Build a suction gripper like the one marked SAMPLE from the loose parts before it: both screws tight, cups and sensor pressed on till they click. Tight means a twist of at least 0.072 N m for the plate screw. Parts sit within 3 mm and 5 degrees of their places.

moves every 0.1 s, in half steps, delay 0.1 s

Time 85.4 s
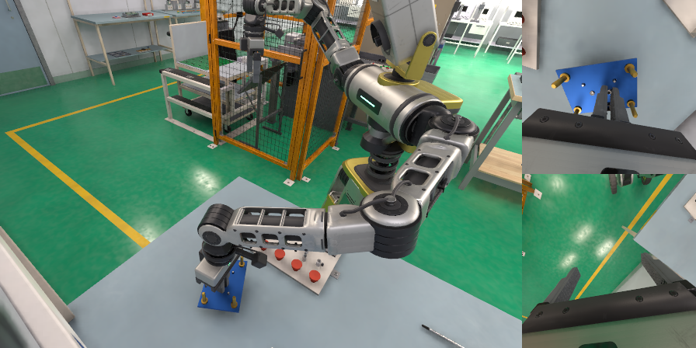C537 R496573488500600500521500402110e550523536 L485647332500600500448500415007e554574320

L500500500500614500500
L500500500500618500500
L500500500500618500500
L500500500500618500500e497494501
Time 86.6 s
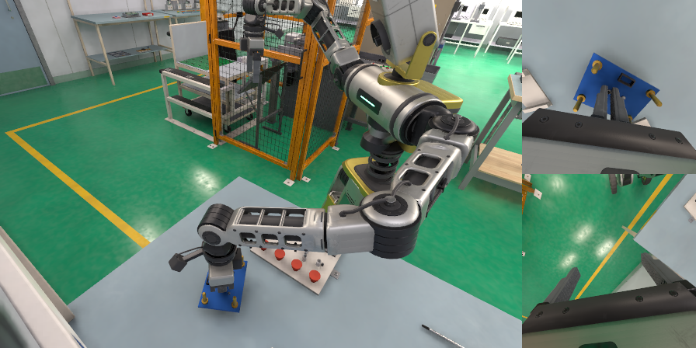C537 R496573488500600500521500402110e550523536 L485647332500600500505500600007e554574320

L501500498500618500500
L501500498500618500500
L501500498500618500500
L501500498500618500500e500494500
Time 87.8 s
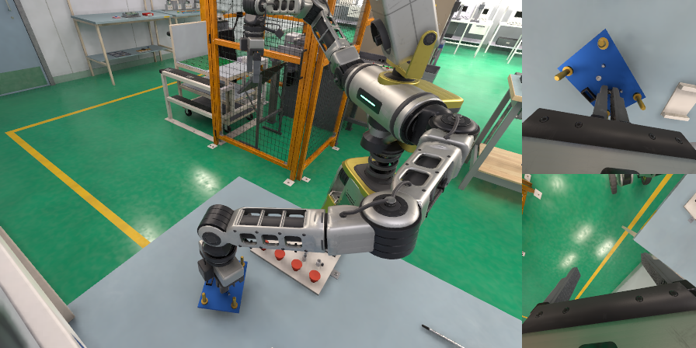C537 R496573488500600500521500402110e550523536 L485647331500600500541500409007e554575320

L499500502500564500500
L499500502500540500515
L499500502500520500505
hold
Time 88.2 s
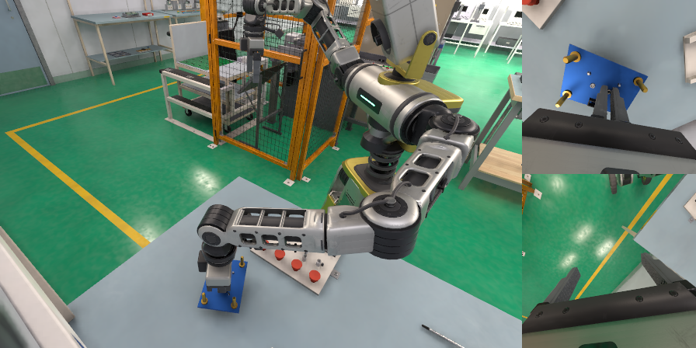C537 R496573488500600500521500402110e550523536 L485647332500600500499500400022e554575320

hold
hold
L500498500
L500496500500492500500
L500496500500450500500
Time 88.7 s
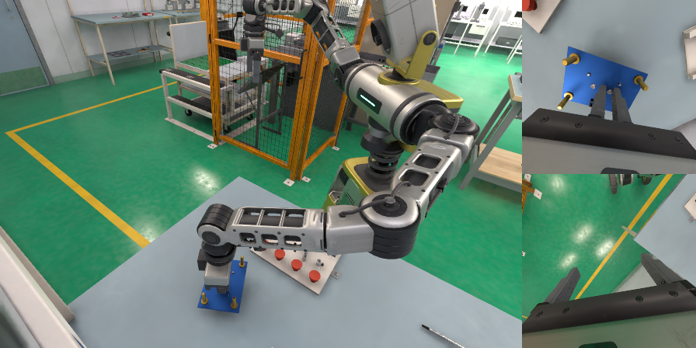C537 R496573488500600500521500402110e550523536 L485647332500600500501500400012e554575320

L501498498500406500500
L501500498500386500500e501494498
L500500500500382500500
L499500502500382500500
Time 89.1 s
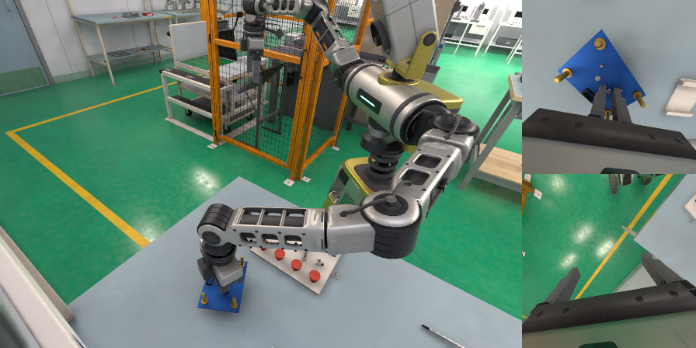C537 R496573488500600500521500402110e550524536 L485646332500600500572500430012e554574320

L500500500500382500500
L500500500500382500500
L500500500500382500500
L500500500500382500500
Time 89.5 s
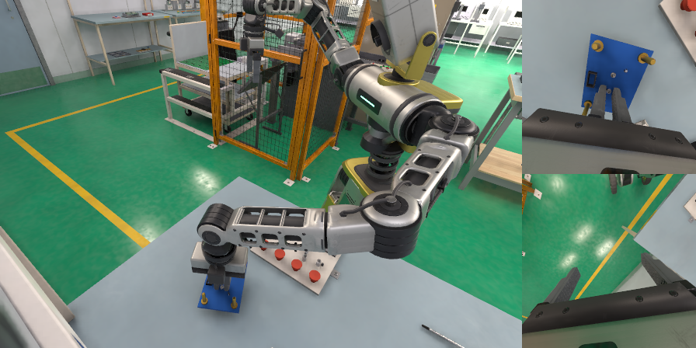C537 R496573488500600500521500402110e550523536 L485646332500600500599500512012e554574320

L500500500500382500500
L500500500500382500500
L500500500500382500500e500494500
L500500500500382500500
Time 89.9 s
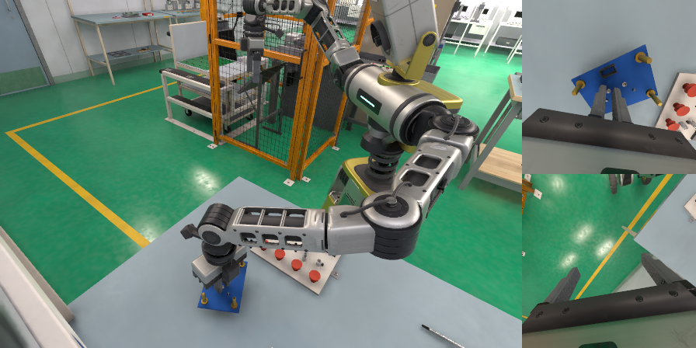C537 R496573488500600500521500402110e550523536 L485646332500600500552500585012e554574320

L500500500500382500500
L500500500500382500500
L500500500500382500500
L500500500501382498500
